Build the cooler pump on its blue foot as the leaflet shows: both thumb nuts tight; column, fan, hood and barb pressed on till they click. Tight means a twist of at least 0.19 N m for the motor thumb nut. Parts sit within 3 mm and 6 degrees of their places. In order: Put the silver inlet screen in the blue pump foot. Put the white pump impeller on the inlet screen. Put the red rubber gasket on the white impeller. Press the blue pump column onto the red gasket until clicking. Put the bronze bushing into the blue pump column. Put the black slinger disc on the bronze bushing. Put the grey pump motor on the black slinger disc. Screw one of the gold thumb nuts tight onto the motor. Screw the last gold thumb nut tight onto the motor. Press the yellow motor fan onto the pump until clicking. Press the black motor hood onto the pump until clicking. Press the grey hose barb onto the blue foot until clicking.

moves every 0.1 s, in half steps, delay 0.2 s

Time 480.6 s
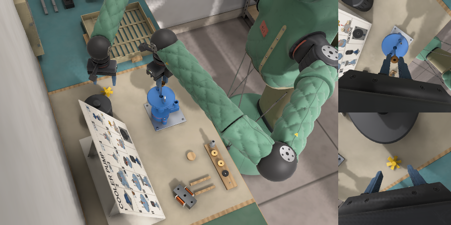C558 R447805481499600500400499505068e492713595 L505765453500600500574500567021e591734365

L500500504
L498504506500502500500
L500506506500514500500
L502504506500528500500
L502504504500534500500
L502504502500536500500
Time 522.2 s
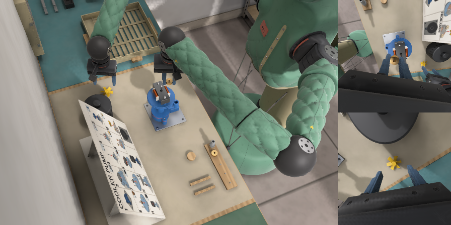C558 R446805481500600500400500505068e493712594 L510761453500600500400500495023e598721365

L488532520500486500500e472516514
L498548506
L502546500
L502536500
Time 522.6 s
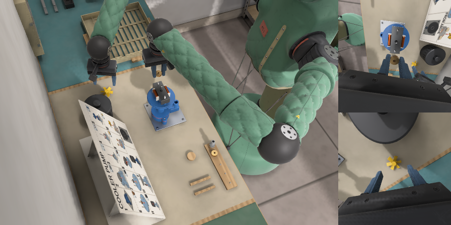C558 R447805481500600500400500505068e493712594 L502764462500600499404500472023e589719371

L502518502500500502500
hold
hold
L502496502
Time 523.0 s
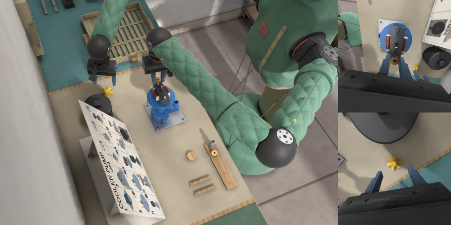C558 R447805481500600500400499505068e493712594 L502772461500600500404500472023e588723370

hold
hold
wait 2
L502498502
L502502500500502500500
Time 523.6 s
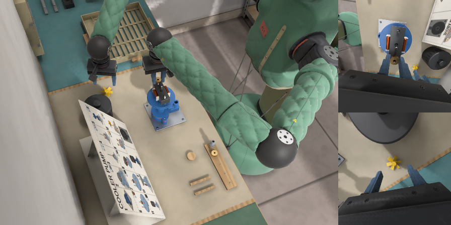C558 R447805481500600500400499505068e493712594 L502773461500600500404500472023e588723370

L502504500500516500500
L502504500500532500500
L502502502500540500500
L500504504500540500500e488514504
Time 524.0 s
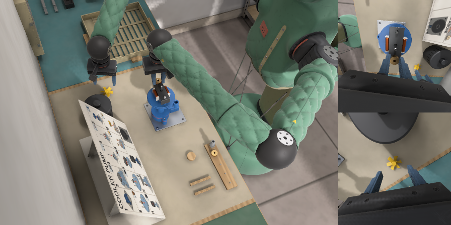C558 R447805481499600500400499505068e493712594 L502774461500600500402500480023e588724369

L500504504500540500500
L500504502500540500500
L500504502500540500500
L500506502500538500500
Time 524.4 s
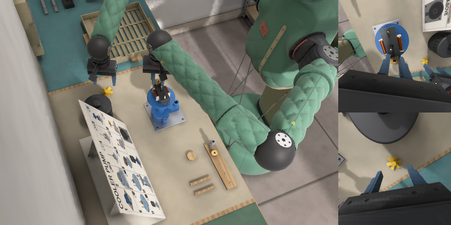C558 R447805481499600500400499505068e493712594 L502775461500600500400500509023e588726369

L500506502500522500500
hold
hold
L502498502
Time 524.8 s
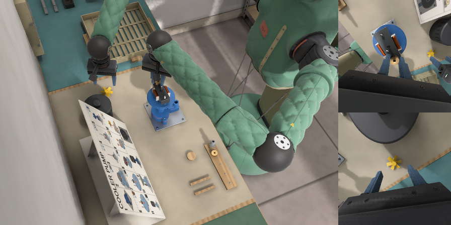C558 R447805481499600500400499505068e493712594 L502775461500600500405500530023e587728369

hold
hold
hold
L502496502
hold
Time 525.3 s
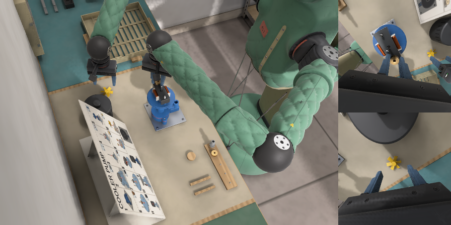C558 R447805481500600500400500505068e493712594 L502775461500600500405500530023e587728369

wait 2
L502498502500508500500
L502502502500544500500
L500506502498582500500
L500506504500600500500e484528504
L500504504500606500500e486526504
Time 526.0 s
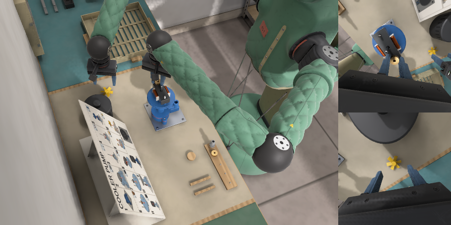C558 R447805481499600500400499505068e493712594 L502775461500600500409500543023e587729369

L502504504500606500500e486530502
L502504504500606500500e486530502
L502504502500606500500e488528502
L504502502500606500500e488530502
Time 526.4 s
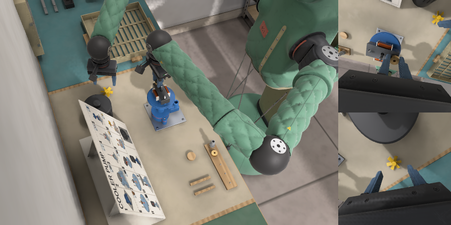C558 R447805481500600500400500505068e493712594 L501775461500600500463500593023e586733369

L504502502500608500500e486530504
L504502502500606500500e488528504
L504502500500606500500e488528504
L504502500498606500500e488528502
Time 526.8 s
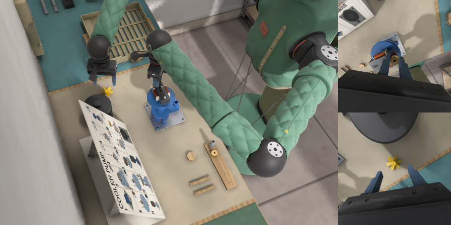C558 R446805481500600500400499505068e493712594 L501775462500600501539499592023e585737368

L504502498498606500500e488528502
L504500498500604500500e490524504
L504500498500606500500e492524502
L504500496498606500500e490524504
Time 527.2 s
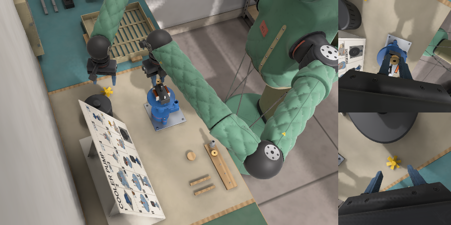C558 R446805481499600500400499505068e493712594 L501775462500600500588500548023e583741368

L502500496498606500500e490524504
L502500496498606500500e492524502
L502500496500606500500e492522502
L502500496500606500500e492522502
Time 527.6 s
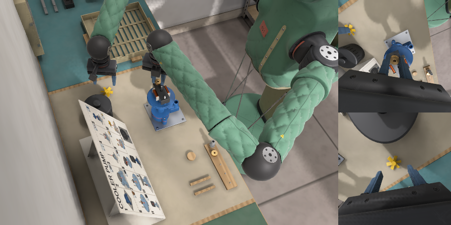C558 R447805481500600500400500505068e493712594 L502775462501600500593500464023e583744369

L500498496498606502500e492520504
L500498496500606502500e500490502
L500496496500606502500e502482502
L500494496500608502500e498498502
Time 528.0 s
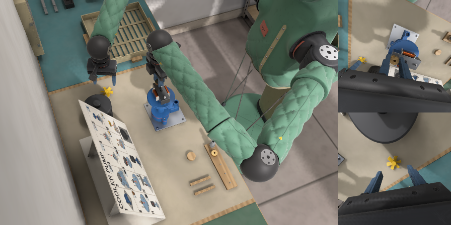C558 R447805481499600500400499505068e493712594 L502775462501600500541500409023e582747369

L500492496498608502500e492516504
L498492498498598502500e490514506
L498492498500562500500e492512504
L498490498500522502500
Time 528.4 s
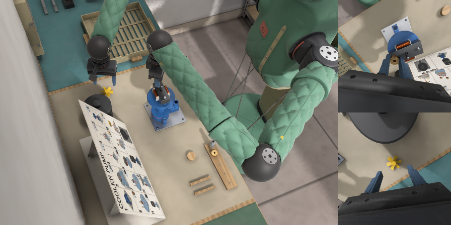C558 R447805481500600500400500505068e493712594 L502775461500600500465500406023e583746368

hold
hold
L500492500498454502515
L500494500498408502510
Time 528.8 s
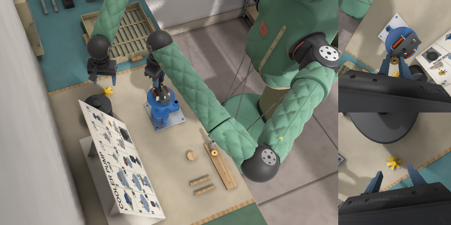C558 R447805481499600500400499505068e493712594 L502775461500600500440501420023e583747368

L500498500498392500500e498490502
L500502502500388500500e498490502
L502500504500388500500e498490504
L502500506500390500500e496492504
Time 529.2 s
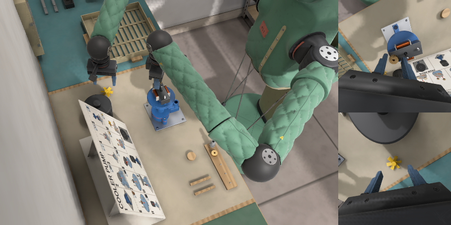C558 R447805481500600500400500505068e493712594 L502775461500600500489500401033e583745368

L502498504498390500500e496492504
L502494502498390500500e498488502
L502498502500390500500e498492504
L500496504500390502500e498490504
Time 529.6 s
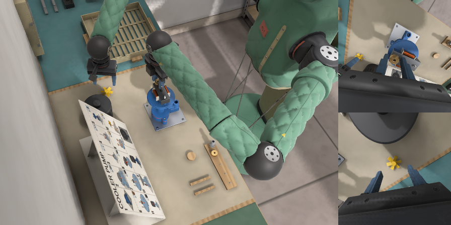C558 R446805481499600500400499505068e493712594 L502776461500600500566500425033e584741368

L502496504500388500500e498490504
L502496502500390500500e496488504
L502496502500386500500e498488504
L502496502500390500500e498488504
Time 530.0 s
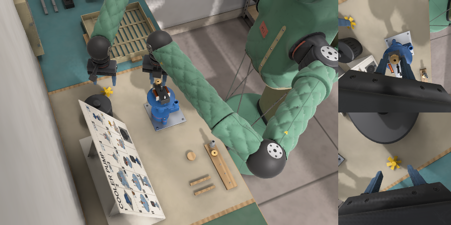C558 R447805481499600500400499505068e493712594 L502776461500600500600500495033e585737368

L502498502500388500500e498488506
L502496502500388500500e496486506
L502498502500390500500e496488506
L502496502500388500500e496486506
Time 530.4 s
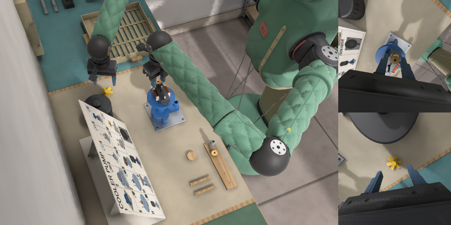C558 R447805481499600500400499505068e493712594 L502776461500600500571500571033e586733368

L502498502500390500500e496486506
L500496504500390500500e496484508
L502496504500386500500e496484508
L502496504500388500500e496486508
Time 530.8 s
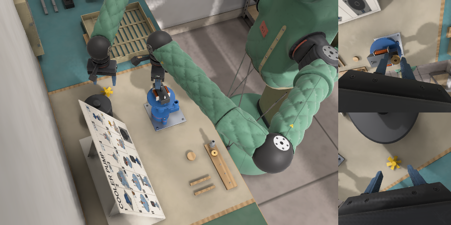C558 R447805481500600500400499505068e493712594 L502776461500600500497500600033e587728369

L502496502500388500500e496484508
L502496502500390500500e496484508
L502496502500390500500e496482508
L502498504500390500500e496482510
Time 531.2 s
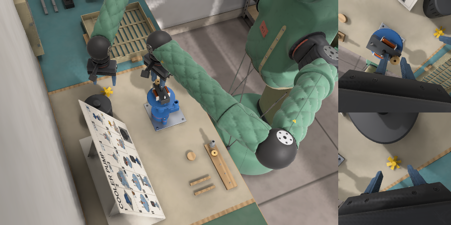C558 R447805481499600500400499505068e493712594 L502776461500600500424500565033e589723370

L502498502500390500500e496482510
L500496502500398500500e496484510
L500494502498432502500
hold
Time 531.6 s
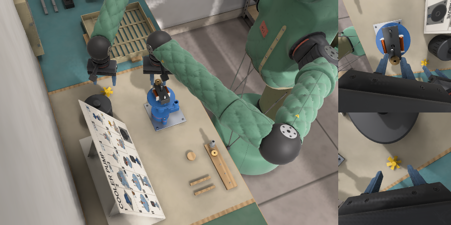C558 R447805481500600500400500505068e493712594 L502776461500600500401500490033e590718371

L502496502500498500500
L502498502500500500482
L502498502500500500500
hold
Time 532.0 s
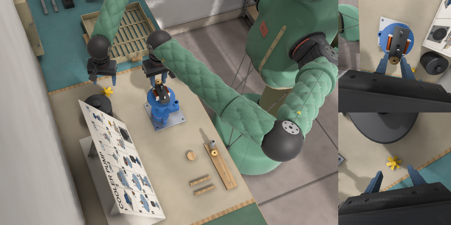C558 R447805481499600500400499505068e493712594 L502776461500600500408500461033e590715372

L500496502
hold
hold
L500496502500546500500
L500496502500592500500e484532498
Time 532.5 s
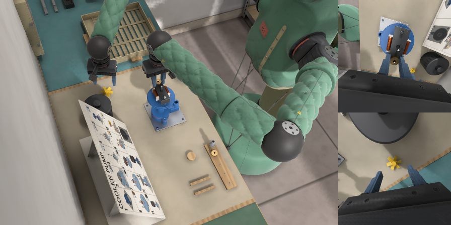C558 R447805481499600500400499505068e493712594 L502776461500600500408500461024e590715371

L500496502500608500500e484534498
L500496502500610500500e484534498
L502496502500614500500e484534498
L502496504500612500500e484534498
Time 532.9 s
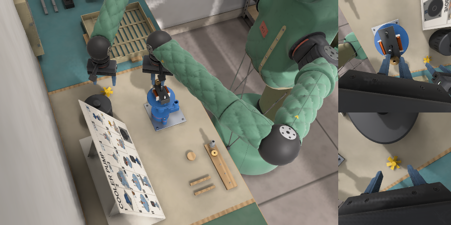C558 R447805481500600500400500505068e493712594 L502776461500600500402500522024e590719371

L502496504500610500500e484534500
L502496504500608500500e484532500
L504496502500612500500e484532500
L504496502500610500500e486532500
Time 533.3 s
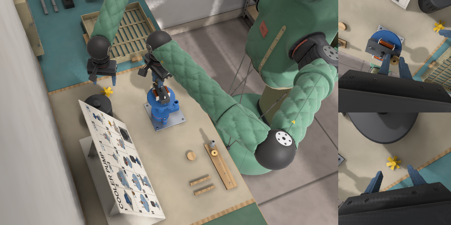C558 R447805481500600500400500505068e493712594 L501776461500600500450500586024e588725369

L504496502500612500500e486532502
L504496500500612498500e486530502
L506496500500612498500e486528502
L504496498498610500500e486528502
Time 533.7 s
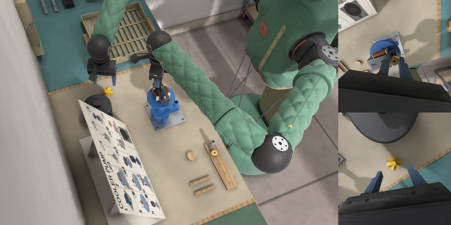C558 R447805481500600500400500505068e493712594 L501776462500600501529500596024e587730369

L504496498498610500500e486530502
L504496498500612500500e488528502
L504496498500612500500e488526504
L502496496498612500500e486526504
